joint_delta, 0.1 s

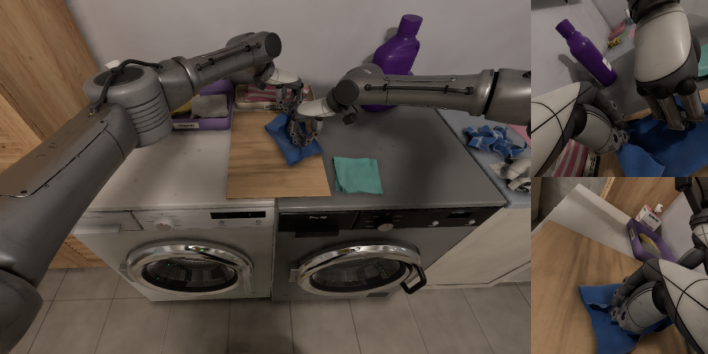R joints 79 51 -85 92 103 -37 -21, 707 -110 45, 1 4 -100, 36 93 4, 0, tips 18 46 132, 25 61 135, 6 61 134, -11 58 131. L joints 84 16 -71 43 108 -49 -36, 815 -77 78, 4 -11 -99, -36 93 -12, 0, tips 18 -45 133, 24 -59 136, 6 -60 135, -11 -54 131. Torso joints 701. Base. Head 0 49. Camera 136 -1 546, 65 0 -76, 0 -100 0

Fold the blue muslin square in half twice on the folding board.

R495496499493498499494500t500510496i499492497m500498499r500500500 Lt502480491i498514494m500508496 B500500500
